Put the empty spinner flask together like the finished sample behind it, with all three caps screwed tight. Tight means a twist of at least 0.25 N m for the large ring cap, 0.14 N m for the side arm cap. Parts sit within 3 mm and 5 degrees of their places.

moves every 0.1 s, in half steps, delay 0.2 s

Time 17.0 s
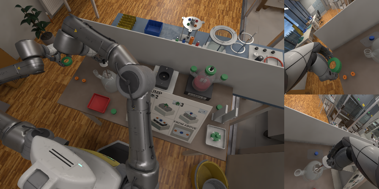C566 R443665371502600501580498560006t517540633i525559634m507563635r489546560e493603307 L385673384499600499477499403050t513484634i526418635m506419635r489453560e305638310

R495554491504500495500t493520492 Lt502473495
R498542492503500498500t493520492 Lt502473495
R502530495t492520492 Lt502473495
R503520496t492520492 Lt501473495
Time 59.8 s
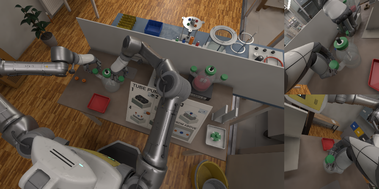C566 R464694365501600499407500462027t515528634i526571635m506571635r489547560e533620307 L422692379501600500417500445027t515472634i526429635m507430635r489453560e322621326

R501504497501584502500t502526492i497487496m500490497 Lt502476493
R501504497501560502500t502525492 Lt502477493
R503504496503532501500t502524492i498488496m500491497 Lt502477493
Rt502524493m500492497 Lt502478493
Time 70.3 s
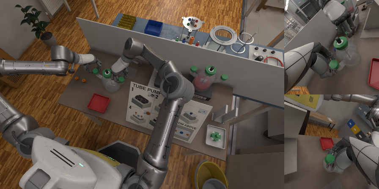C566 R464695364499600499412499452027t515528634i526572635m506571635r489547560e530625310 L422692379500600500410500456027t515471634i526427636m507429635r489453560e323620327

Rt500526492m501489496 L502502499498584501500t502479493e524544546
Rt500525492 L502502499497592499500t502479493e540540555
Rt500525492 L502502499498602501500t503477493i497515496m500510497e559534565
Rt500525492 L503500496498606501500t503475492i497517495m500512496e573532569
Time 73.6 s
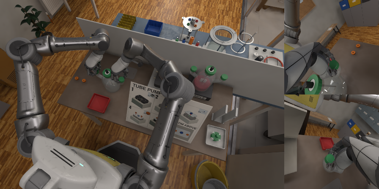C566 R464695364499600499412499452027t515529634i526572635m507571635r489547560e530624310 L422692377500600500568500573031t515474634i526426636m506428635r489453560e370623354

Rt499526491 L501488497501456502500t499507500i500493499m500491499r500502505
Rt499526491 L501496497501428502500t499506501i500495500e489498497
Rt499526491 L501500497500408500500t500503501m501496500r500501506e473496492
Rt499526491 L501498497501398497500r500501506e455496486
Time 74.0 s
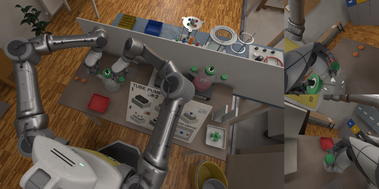C566 R464695365499600499412499452027t515529634i526572635m507571635r489547560e530624310 L422690377499600500542500591043t514479634i526420635m506420635r489455564e367622353

Rt499526491 L499498498501394497500t500499500r500501505e443496479
Rt499526491 L499496498499394498500r500501504e433494471
Rt499527491 L501496497499394498500e427488463
Rt499527491i497484495 L500496496501392497500e423484456
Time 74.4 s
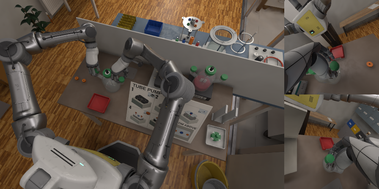C566 R464695365499600499412499452027t515528634i526572635m507571635r489547560e530624310 L422690377499600500466500594044t514479634i526419636m507419635r489456570e355620348

Rt499527491 L500496496501392497500e424480446
Rt499527491 L500496496502394499500e431476442
Rt499527491 L501496497502394499500e441468439
Rt499527491 L501496497503400498500e459458443
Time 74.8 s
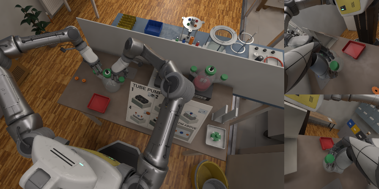C566 R464695364499600499412499452027t515528634i526572635m507571635r489547560e530624310 L423690378498600499409499541044t514479634i526419636m507419635r489456571e339615337

Rt499527491 L502498495503412498500e481450449
Rt499527491 L504498495503422498500e512432456
Rt499527491 L504496495503434498500e534424463
Rt499527491 L503494494503446498500e517458477
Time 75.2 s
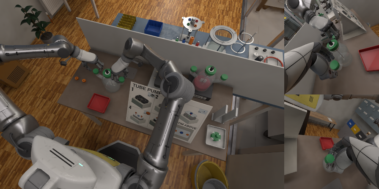C566 R464695364499600499412499452027t515528634i526572635m507571635r489547560e530625310 L423691378499600499402498480044t514479634i526419636m507419635r489456571e334603325

Rt499527491 L502496492502454499500e487504493
Rt499527491 L501500493502456499500e472536507
Rt499527491 L500500496502456499500e468548513
Rt499527491 L503502496502438499500e475558525
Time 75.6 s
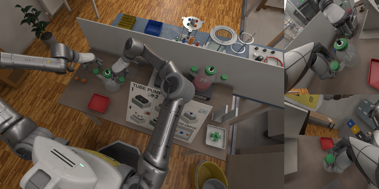C566 R464695364499600499412499452027t515528634i526572635m507571635r489547560e530625310 L423690378499600499418499443044t514479634i526419636m507419635r489456571e333601322

Rt499527491 L503506496502414499500e497554540
Rt499527491 L502508499502414499500e524530544
Rt499527491 L503512498502432499500e543504540
Rt499527491 L503510496501458502500
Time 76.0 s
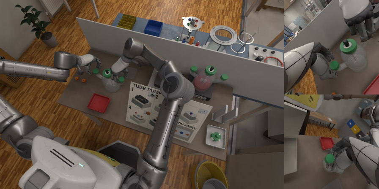C566 R464695364500600499412499452027t515528634i526572635m507571635r489547560e530625310 L422691379500600499457500410044t514479634i526419636m507419635r489456571e331611329

Rt499527491 L503504496501484502500
Rt499527491
Rt499527491 L500498496
Rt499527491
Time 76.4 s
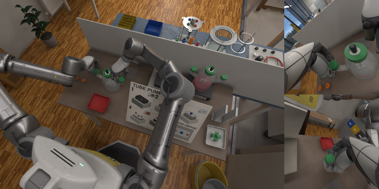C566 R464695364499600499412499452027t515528634i526572635m507571635r489547560e530625310 L422693379500600500482500402044t514479634i526419636m507419635r489456571e336610332

Rt499527491 L501498497
Rt499527491 Lt500497500i500504500m500502500
Rt499527491 L503498496t501494500i500508500m500506500
Rt499527491 Lt501491500m500509500
Rt499527491m500489496 L503498496t502490500i500507499m500510500
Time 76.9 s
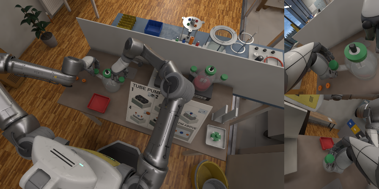C566 R464695364499600499412499452027t515528634i526572635m507571635r489547560e530625310 L422693379500600500482500402036t514476634i526425636m507423635r489456571e336610332

Rt499527491 Lt500501500i500506500m500505500
Rt499527491 Lt500497499i499504499m500501499
Rt499527491 L503498496500510500500t502482495i498510498m499507497r500500498
Rt499527491 L502498495500536500500t504467489i498514495m499513494r500500497
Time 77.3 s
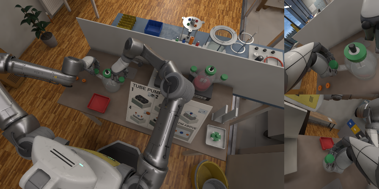C566 R464695364499600499412499452027t515528634i526572635m508571635r489547560e530625310 L422693379500600500482500402031t514475635i526428636m507428636r489456571e336610332

Rt499527491 L500498496500564500500t503472491i498513496m499511496r500500497
Rt499527491 L500498496500582500500t503473491i498515495m500512495r500500497
Rt499527491 L500498496499588498500t503470490i497517495m500514495r500500497e470514480
Rt499527491m499490496 L501498497499582498500t503467488i498518494m500516494r500500497e490498490
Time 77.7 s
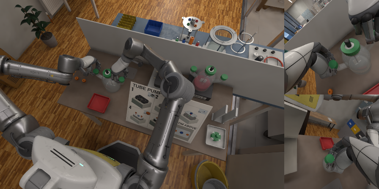C566 R464695364499600499412499452027t515528634i526572635m508571635r489547560e530625310 L423693378499600500436499423027t515472634i526428636m506429635r489456567e328613327

Rt499527491 L500498500500574500500t503467488r500500497e508492502
Rt499527491 L501498502500568500500t503469489i498517495m499514495r500499497e511508515
Rt499527491m500489496 L503498501500570500500t502471490i497516495m499513495r500499497e507534528
Rt499527491 L501498497500576500500t502473491i497515495r500499497e508552539
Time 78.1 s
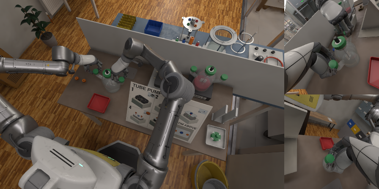C566 R464695364499600499412499452027t515529634i526572635m507571635r489547560e530625310 L423693378499600500405500468026t515471634i527429636m507429635r489456563e327614326

Rt499527491 L502500495498580501500t502474492i497514496m500512496r500499498e520552548
Rt499527491 L503498494497592502500t502475493
Rt499527491 L504498495497602502500t502475493m500511496r500498499
Rt499527491 L504498495497606499500t502476493e576534570
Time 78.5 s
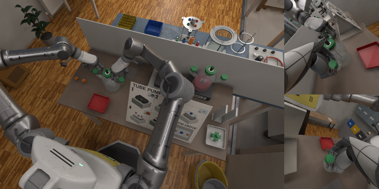C566 R464695365499600499412499452027t515528634i526572635m508571635r489547560e530624310 L423693378499600501403499522027t515472634i526428636m507428635r489454561e330624335

Rt499527491 L503498496498606501500t501476493i498513497e585528567
Rt499527491 L502498495497606504500t501477493m500510496e591526564
Rt499527491i497484495 L502500495497606504500t501477493i498512496e593522556
Rt499527491 L503500496499608503500t501478493e593512547
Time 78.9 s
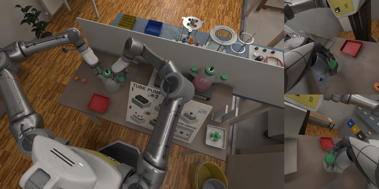C566 R464695365499600499412499452027t515529634i526572635m508571635r489547560e530624310 L423693377501600501448500585027t515472634i526429636m507429635r489453560e345629347

Rt499527491 L503498496500608504500t501479493e587506536
Rt499527491 L502500495500606504500t501478493e577506528
Rt499527491 L502500495500602504500t502475492i497513496m500511496e571486516
Rt499527491 L503498496502586503500t502470490i497515496m499512495e562460504
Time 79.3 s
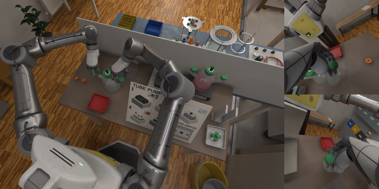C566 R464695364499600499412499452027t515528634i525572635m508571635r489547560e530624310 L422694377502600500525500597027t515473634i526429635m507429635r489453560e361631354

Rt499527491 L503498496502566503500t503467489i497516495m499513495e551454497
Rt499527491 L502498495502536503500t502468489m499514495e533474498
Rt499527491 L501498497502512503500t502468489e517494502
Rt499527491 L501498497t502470490m500513495
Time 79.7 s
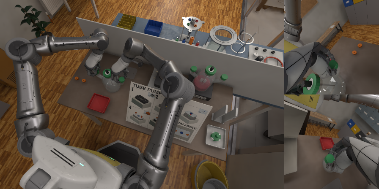C566 R464695364499600499412499452027t515528634i525572635m508571635r489547560e530625310 L422694377501600500567500574027t515472634i526429636m506429635r489453560e370623354

Rt499527491 Lt502472490i498516495
Rt499527491 Lt501482495i499510497m500508497
Rt499527491m499490497 L501498497500502500500t500495499i499503499m500502499
Rt499527491 Lt500501500i499500500m499500500
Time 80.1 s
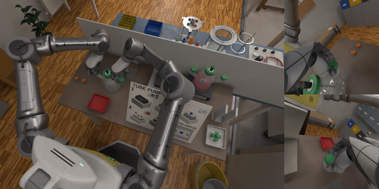C566 R464695364499600499412499452027t515528634i525572635m508571635r489547560e530624310 L422694377500600500568500574027t515472634i526429636m506429635r489453560e370622354

Rt499527491 L501496497i499499500m500499500
Rt499527491m500490496 L501492497501498502500
Rt499527491 L499484498t500500499i500499500m500499500
Rt499526491 L499478498500492500500t500503500i500497500m500497500
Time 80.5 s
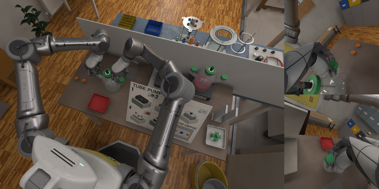C566 R464695364499600499412499452027t515528634i525572635m507570635r489547560e530624310 L422693377500600500568500573031t515474634i526426636m506427635r489453560e370622354

Rt499526491 L501484497500466500500t499506500i500493500m500493500r500502503
Rt499526491 L501494497500436500500t499506500m501493500r500501505e492498498
Rt499526491 L499498498500414500500t499503500r500501506e478498494
Rt499527491 L501496497500400500500r500501506e461498487
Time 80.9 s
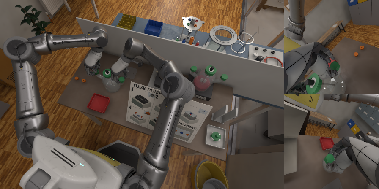C566 R464695364499600499412499452027t515528634i525572635m507570635r489547560e530624310 L422691377500600500540500592043t514480634i526420636m506420635r489454564e369621353

Rt499527491 L499498498499394498500r500501505e446496482
Rt499527491 L499496498501394497500r500502504e435492474
Rt499527491 L499496498502394499500r500501503e428490465
Rt498527491 L500498496500392500500e416502460
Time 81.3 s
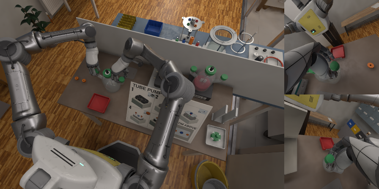C566 R464695364499600499412499452027t515528634i525572635m507570635r489547560e530624310 L423690377499600500463499593044t514480634i526419636m507419635r489456570e357619348

Rt498527491 L500498496501392497500e415500454
Rt498527491 L499498498501394497500e421486445
Rt498527491 L501496497501394497500e435474440
Rt498527491 L500498496503396498500e451464441
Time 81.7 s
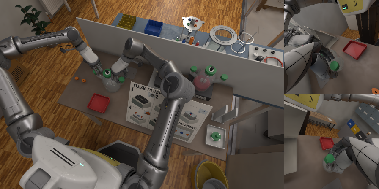C566 R464695364499600499412499452027t515528634i525572635m507570635r489547560e530624310 L423691377498600499412499547044t514480634i526419636m507419635r489456571e339616338

Rt498527491 L502498495503410498500e471460448
Rt498527491 L502496495503424496500e493454458
Rt498527491 L503496496503432498500e511444466
Rt498527491 L503496496502438499500e511456475
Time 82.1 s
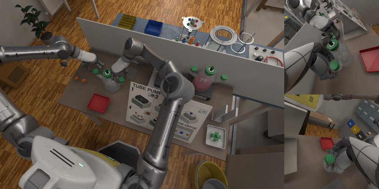C566 R464695364499600499412499452027t515528634i525572635m507570635r489547560e530625310 L423691378499600499402499480044t514480634i526419636m507419635r489456571e332607327

Rt498527491 L504498491502444499500e494494490
Rt498527491 L502500492502446499500e477530504
Rt498527491 L502500495502442499500e474550515
Rt498527491 L501504497503422501500e487558530
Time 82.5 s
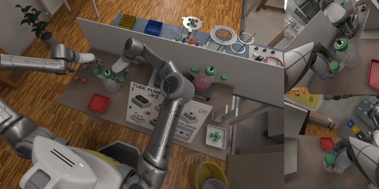C566 R464695364499600499412499452027t515528634i525572635m507570635r489547560e530625310 L423690378500600499424499435044t514480634i526419636m507419635r489456571e330605323

Rt498527491 L501506497503408501500e516538541
Rt498527491 L503508498503420498500e537510541
Rt498527491 L505512497502444499500
Rt498527491 L503508496500470500500
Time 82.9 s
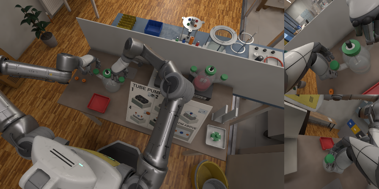C566 R464695364499600499412499452027t515528634i525572635m507571635r489547560e530625310 L423692379501600500468500405044t514480634i526419636m507419635r489456571e332612330

Rt498527491 L500502496501490502500
Rt498527491
Rt498527491
Rt498527491 Lt500498500i500504500m500502500
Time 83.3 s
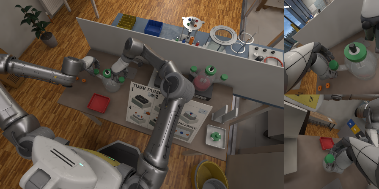C566 R464695364499600499412499452027t515528634i525572635m507570635r489547560e530625310 L422693379500600500481500402044t514480634i526419636m507419635r489456571e335612332

Rt498527491 L501498497500502500500t501495500i500507500m500506500
Rt498527491 Lt501491500i500510500m500509500
Rt498527491 L503500496t502489501m500511500
Rt498527491 Lt501496500i500502499m500505500
Rt498527491 L503498496498498501500t500500499i500504499m500501499
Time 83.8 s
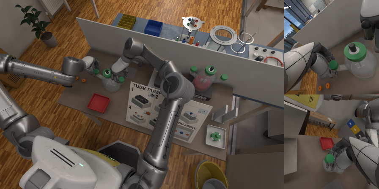C566 R464695364499600499412499452027t515528634i525572635m507570635r489547560e530625310 L422693379500600500481500402030t515473634i526427636m507427636r489456571e335612332

Rt498527491 L501498497498504501500t501485495i499511497m500507496r500500498
Rt497527491 L503498496500530500500t503472491i498517496m499513495r500500497
Rt497527491 L501498497502556499500t504462486i497520494m499517493r500500497
Rt497527491 L499496498500576500500t504462485i497520493r500500497e462512473
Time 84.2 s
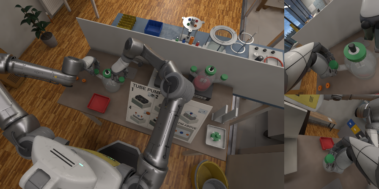C566 R464695364499600499412499452027t515528634i525572635m507570635r489547560e530625310 L423693379500600499477499403028t515473634i526429636m507429635r489456570e333612331

Rt497527491 L499498498500586500500t504462485i496520493m500517493r500500497e471508477
Rt497527491 L501498497499582498500t504465486m500516493r500500497e483506486
Rt497527491 L501498497499574498500t503468488i496518494m500515494r500500497e499498498
Rt497527491 L500498500500570500500t502472491i498516495m500512496r500499497e508504509
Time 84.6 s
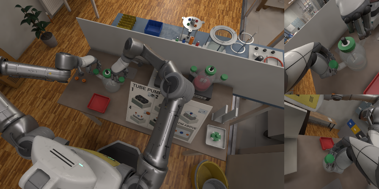C566 R464695364499600499412499452027t515528634i525572635m507570635r489547560e530625310 L423694378499600500423499436026t515471634i526429636m506429635r489456566e326615326

Rt497527491 L500498500500570500500t502474492i498515496m500511496r500499497e508522523
Rt497527491 L501500497500572500500t502477493i498514496m500511496r500499497e510540534
Rt497527491 L501500497498580501500t501478493m500510496e522542543
Rt497527491 L501500497498588501500t501479494r500499498e539536554
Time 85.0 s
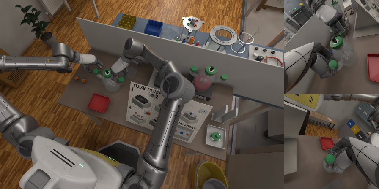C566 R464695364499600499412499452027t515528634i525572635m507571635r489547560e530625310 L423694378500600501401500484027t515471634i526428636m506429635r489455562e326619329

Rt497527491 L503498496497592499500t501480494i498514496e552532560
Rt497527491 L503500496497592502500t501478493m500511496r500499499e560528563
Rt497527491 L502500495497576502500t501477493i497515496e559524552
Rt497527491 L502498495498558501500t502476493m500512496e549518539
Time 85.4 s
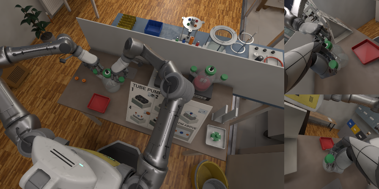C566 R464695365499600499412499452027t515528634i525572635m507571635r489547560e530624310 L423694378501600501413500549027t515472634i527429636m506429635r489454560e335625340

Rt497527491 L500498496499548503500t502475492i497515495e544516533
Rt497527491 L500500496499546503500t502474492e545512532
Rt497527491 L501498497499546503500t502475492
Rt497527491 L501498497499546503500t502475492
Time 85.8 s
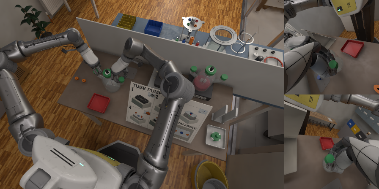C566 R464695365499600499412499452027t515528634i525572635m507571635r489547560e530624310 L423694377501600500438500579027t515472634i526429636m506429635r489454560e344628346

Rt497527491 L502500495501544502500t501475492
Rt497527491 L502498495501544502500t501474492
Rt497527491 L501498497501546502500t501474492e544506521
Rt497527491 L501498497501546502500t501474492e546504520
